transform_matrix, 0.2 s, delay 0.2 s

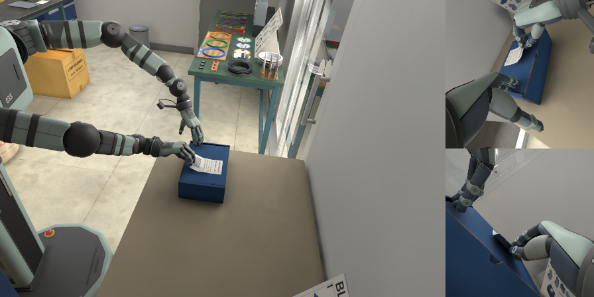R 641 -5 925, 72 -17 -67, 65 -15 74, 0, tips 13 33 105, 17 42 105, 4 44 105, -10 39 101. L 630 145 909, -6 -6 -100, -64 77 -1, 81, tips 12 10 103, 18 -88 104, 4 -89 105, -11 -90 102. Base. Camera 607 -808 1628, 13 77 -62, 99 -10 9
right matrix: 0.228 0.651 0.724 0.641 0.974 -0.152 -0.170 -0.005 0.000 0.744 -0.668 0.925; gripper: 0.000; thumb: 0.013 0.033 0.105; index: 0.017 0.042 0.105; middle: 0.004 0.044 0.105; ring: -0.010 0.039 0.101
left matrix: -0.763 -0.644 -0.059 0.630 -0.641 0.765 -0.062 0.145 0.085 -0.010 -0.996 0.909; gripper: 0.081; thumb: 0.012 0.010 0.103; index: 0.018 -0.088 0.104; middle: 0.004 -0.089 0.105; ring: -0.011 -0.090 0.102
base: 0.000 0.000 0.000

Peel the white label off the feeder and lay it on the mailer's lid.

right matrix: 0.228 0.651 0.724 0.638 0.974 -0.152 -0.170 -0.004 0.000 0.743 -0.669 0.924; thumb: 0.014 0.042 0.102; index: 0.017 0.036 0.102; middle: 0.003 0.041 0.104
left matrix: -0.762 -0.645 -0.062 0.630 -0.642 0.764 -0.059 0.145 0.085 -0.005 -0.996 0.908; gripper: 0.080; thumb: 0.013 0.010 0.104; index: 0.018 -0.089 0.104; middle: 0.003 -0.089 0.105
